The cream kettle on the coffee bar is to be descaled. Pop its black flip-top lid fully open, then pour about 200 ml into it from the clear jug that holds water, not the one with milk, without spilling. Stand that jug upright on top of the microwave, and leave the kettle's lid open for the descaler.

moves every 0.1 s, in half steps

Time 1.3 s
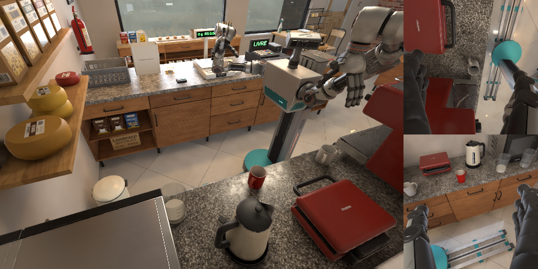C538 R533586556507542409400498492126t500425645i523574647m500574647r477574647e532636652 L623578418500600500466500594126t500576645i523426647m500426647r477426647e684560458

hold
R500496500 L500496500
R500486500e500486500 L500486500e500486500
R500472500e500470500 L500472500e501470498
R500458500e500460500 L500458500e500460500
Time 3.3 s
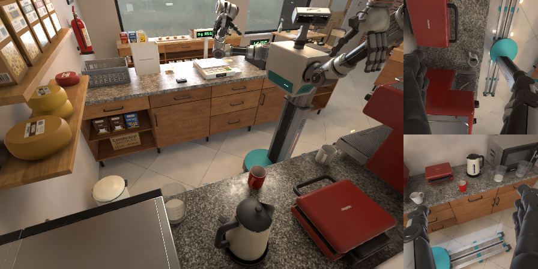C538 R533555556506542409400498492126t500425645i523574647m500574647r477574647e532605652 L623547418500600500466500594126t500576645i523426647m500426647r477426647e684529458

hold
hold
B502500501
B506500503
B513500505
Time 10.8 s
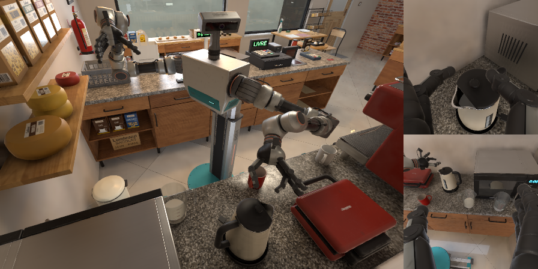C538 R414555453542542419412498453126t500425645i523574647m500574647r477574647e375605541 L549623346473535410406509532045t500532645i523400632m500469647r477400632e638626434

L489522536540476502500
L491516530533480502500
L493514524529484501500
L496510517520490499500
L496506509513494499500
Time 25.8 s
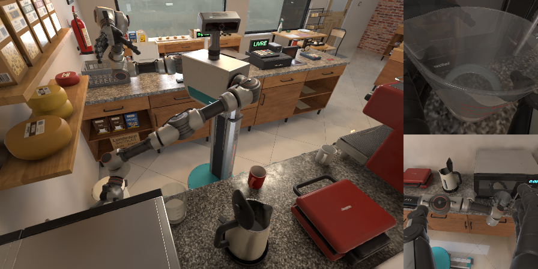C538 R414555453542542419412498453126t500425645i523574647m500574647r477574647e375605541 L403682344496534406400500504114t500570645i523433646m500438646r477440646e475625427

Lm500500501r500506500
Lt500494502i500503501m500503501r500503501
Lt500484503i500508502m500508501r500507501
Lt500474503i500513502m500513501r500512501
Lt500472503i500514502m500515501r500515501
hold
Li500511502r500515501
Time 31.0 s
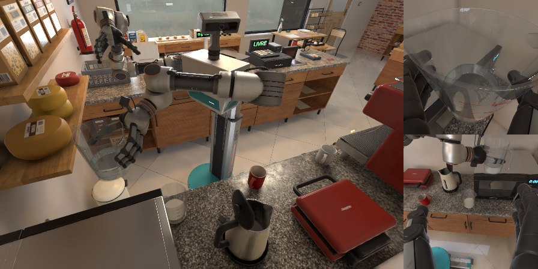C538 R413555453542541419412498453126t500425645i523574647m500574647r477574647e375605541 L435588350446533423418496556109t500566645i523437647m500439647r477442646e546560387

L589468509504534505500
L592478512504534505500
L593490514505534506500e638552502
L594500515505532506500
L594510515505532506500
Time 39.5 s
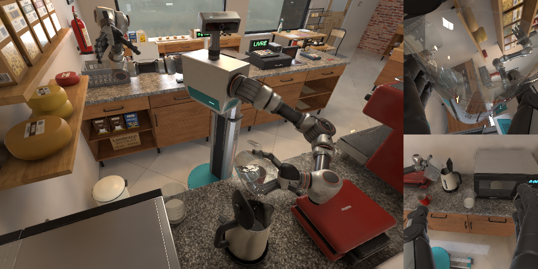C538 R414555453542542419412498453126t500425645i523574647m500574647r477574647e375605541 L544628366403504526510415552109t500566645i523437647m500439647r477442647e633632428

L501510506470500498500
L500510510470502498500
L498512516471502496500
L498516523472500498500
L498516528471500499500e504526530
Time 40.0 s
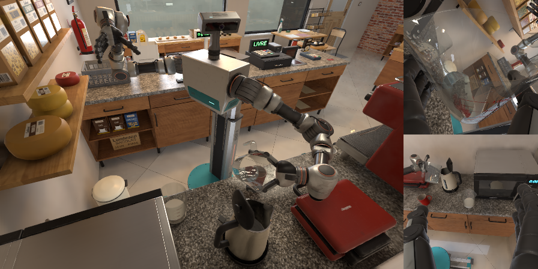C538 R414555453542542419412498453126t500425645i523574647m500574647r477574647e375605541 L544633370404514523508433574109t500566645i523437647m500440647r477442647e634635431

L499516529470500498500
L499516526472500498500
L498514523477500498500
L499510519481502499500
L499506512488502499500
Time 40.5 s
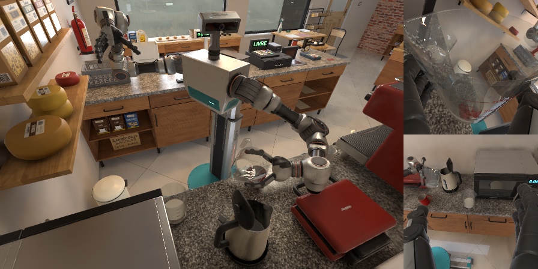C538 R414555453542542419412498453126t500425645i523574647m500574647r477574647e375605541 L543637376404521519508452588109t500566645i523437647m500440647r477442647e635640438

L501504506493500500500
L500502503
Lt500477503i500510502m500519502r500515501
hold
hold
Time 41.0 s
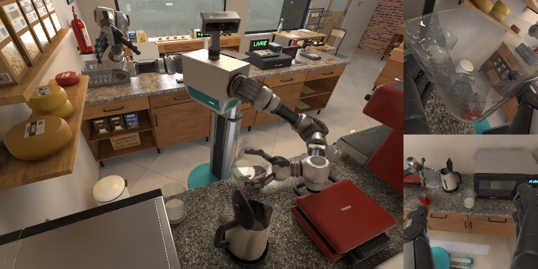C538 R414555453542542419412498453126t500425645i523574647m500574647r477574647e375605541 L543637377404521519507454589109t500566645i523437647m500440647r477442647e635641440

hold
hold
L493492500497498500500
L487484498494496498500
L475474497491492499500
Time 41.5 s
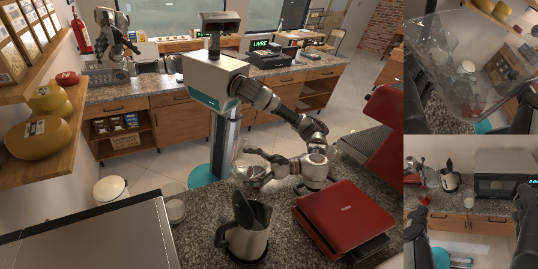C538 R414555453542542419412498453126t500425645i523574647m500574647r477574647e375605541 L541635376404522516505457590109t500566645i523437647m500440647r477442647e635640439

L465466495488488499500
L453456491485484497500
L442448486482482497500
L431442480481478496500e492478463
L424438473479476495500
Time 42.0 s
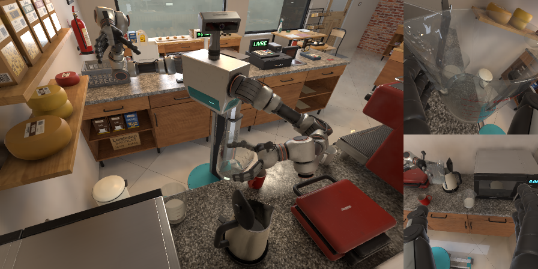C538 R414555453542542419412498453126t500425645i523574647m500574647r477574647e375605541 L525621371404527495488472595109t500567645i523437647m500440647r477442647e634636433

L423440467481476496500
L422446462483474496500
L421450456485474494500
L421454452485474494500e467420422
L421458446486474495500e451426421
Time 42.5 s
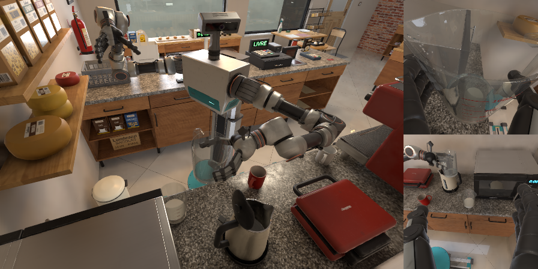C538 R414555453542542419412498453126t500425645i523574647m500574647r477574647e375605541 L503608359410530469464489593109t500567645i523438647m500440647r477442647e629616414

L422462440491474496500e442426422
L423468436493474495500
L425476432493476495500
L429478427493476495500
L431482424495476497500
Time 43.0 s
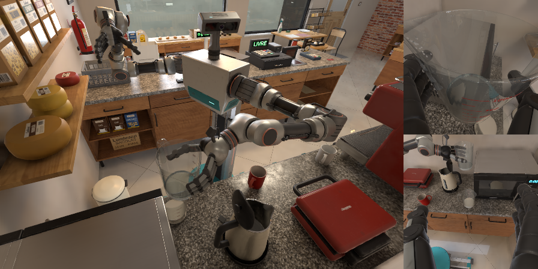C538 R414555453542542419412498453126t500425645i523574647m500574647r477574647e375605541 L482601339420530448445496583109t500567645i523438647m500440647r477442647e610597394

L431486421495476497500e413438453
L433492418495476497500
L436492418497476498500
L439498417498478499500
L441502417498480499500
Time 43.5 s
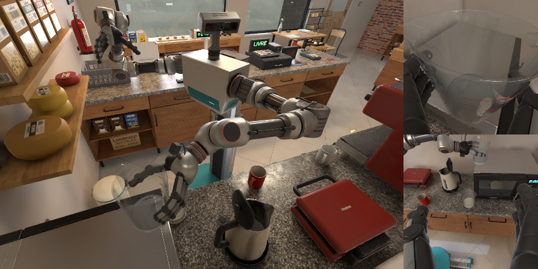C538 R414555453542542419412498453126t500425645i523574647m500574647r477574647e375605541 L464599316433531433429499571109t500567645i523438647m500440647r477442647e585584383

L445506419498480499500e406476480
L453512428498482499500e414480486
L463516442498484499500
L472518456500488500500
L482518467500492500500
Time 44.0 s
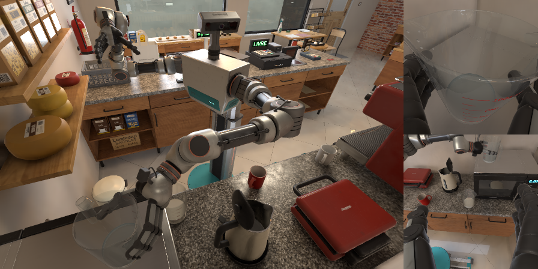C538 R413555453542542419412498453126t500425645i523574647m500574647r477574647e375605541 L453604300442531425421500561109t500567645i523438647m500440647r477442647e563581379

L492518477
L498518489500496500500
L500512497
L500506500
hold
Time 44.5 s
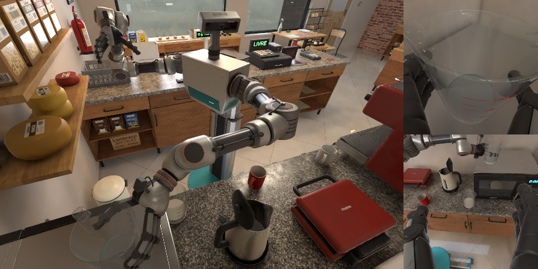C538 R414555453542542419412498453126t500425645i523574647m500574647r477574647e375605541 L452607298444531423420500559109t500567645i523438647m500440647r477442647e560582378

L502500501
hold
L500500500
hold
L500502500
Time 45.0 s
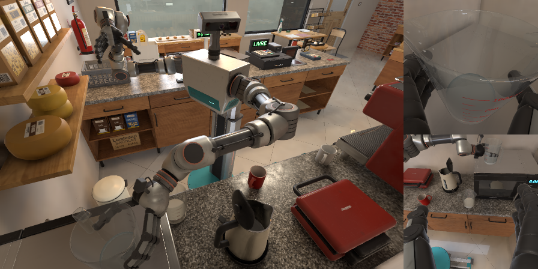C538 R414555453542542419412498453126t500425645i523574647m500574647r477574647e375605541 L452608298444531423419500559109t500567645i523438647m500440647r477442647e559582378

L502506501
L502508501
L502506501
L499506502
L499508502
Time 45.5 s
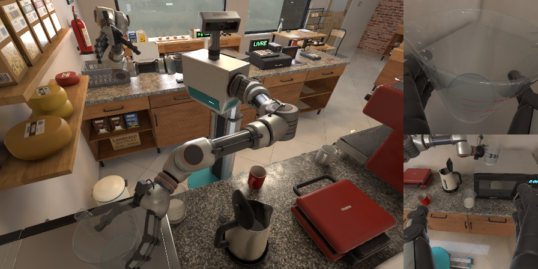C538 R414555453542542419412498453126t500425645i523574647m500574647r477574647e375605541 L452610298444531423419500559109t500567645i523438647m500440647r477442647e560583378

L500510500
L500500500
hold
hold
hold
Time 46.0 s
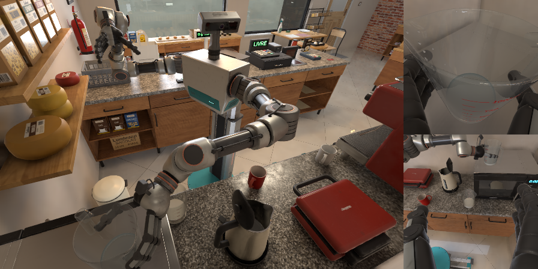C538 R414555453542542419412498453126t500425645i523574647m500574647r477574647e375605541 L452610298444531423419500559109t500567645i523438647m500440647r477442647e560584378

hold
hold
Lt500482503i500506502m500514502r500511501
Lt500494502i500502501m500505501r500504501
Lt500501500i500499500m500499500r500499500
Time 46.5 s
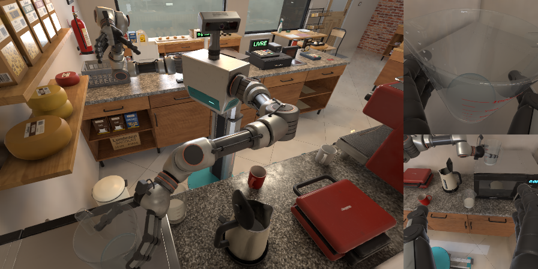C538 R414555453542542419412498453126t500425645i523574647m500574647r477574647e375605541 L452610298444531423419500559111t500568645i523436647m500439647r477442647e560584378

Lt500501500m500499500r500499500
Lt500501500i500499500m500498500r500498500
Lt500502500i500498500m500498500r500498500
Lt500504500i500496500m500494500r500493500
Lt500507500i500491500m500491500r500486500
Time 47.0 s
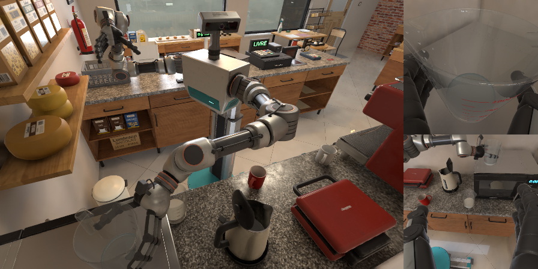C538 R414555453542542419412498453126t500425645i523574647m500574647r477574647e375605541 L452610298444531423419500559121t500572644i523432646m500434647r477436647e560584378

Lm500491500
Lt500503501i500496500r500494500
Lt500500501r500499500
Lm500499500
hold
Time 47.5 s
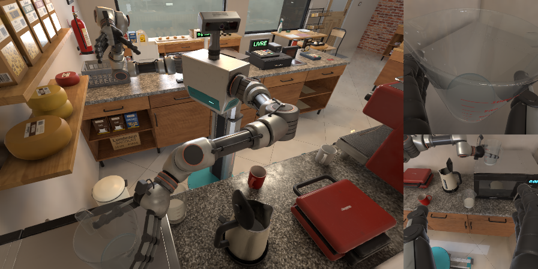C538 R414555453542542419412498453126t500425645i523574647m500574647r477574647e375605541 L452610298444531423419500559126t500576645i523426646m500426647r477426647e560583378

L504498505t500499500
L507496510t500499500
L514492518
L523488526
L528486537
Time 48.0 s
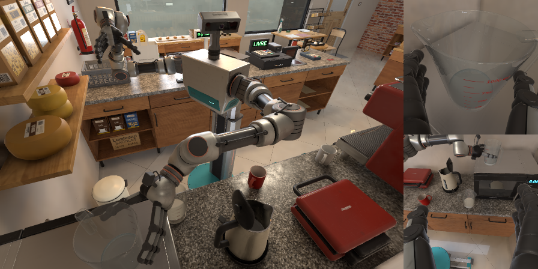C538 R414555453542542419412498453126t500425645i523574647m500574647r477574647e375605541 L456608303444531423419500559126t500575645i523426647m500426647r477426647e565583378

L534484546
L539478552
L543476557500500500500
L545476561e558498514
L545478561e557498516
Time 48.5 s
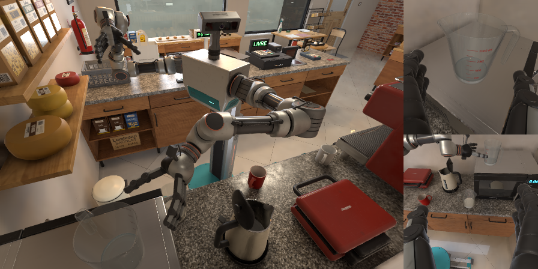C538 R414555453542542419412498453126t500425645i523574647m500574647r477574647e375605541 L467601319444530423419500559126t500575645i523426647m500426647r477426647e580583381

L541478553e548502515
L535482544
L524488532
L513494519
L504496508
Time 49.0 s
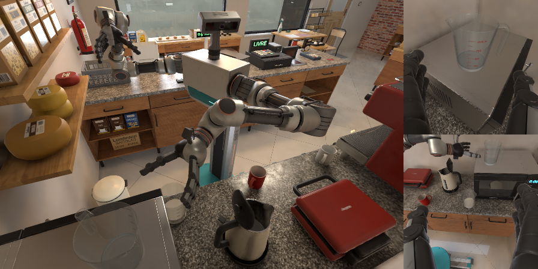C538 R414555453542542419412498453126t500425645i523574647m500574647r477574647e375605541 L475598328444531423419500559126t500575645i523426647m500426647r477426647e590584384

L500498503
L500500500
hold
hold
hold
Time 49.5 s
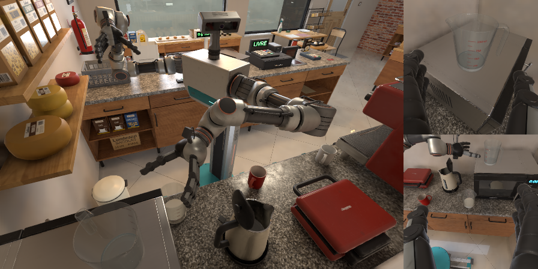C538 R414555453542542419412498453126t500425645i523574647m500574647r477574647e375605541 L475598328444531423419500559126t500575645i523426647m500426647r477426647e590584385

L498500499
L500500497
L500500497
hold
hold
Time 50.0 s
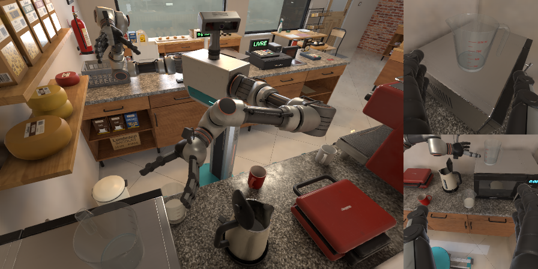C538 R414555453542542419412498453126t500425645i523574647m500574647r477574647e375605541 L474598328444531423419500559126t500575645i523426647m500426647r477426647e590584384

hold
hold
hold
hold
hold
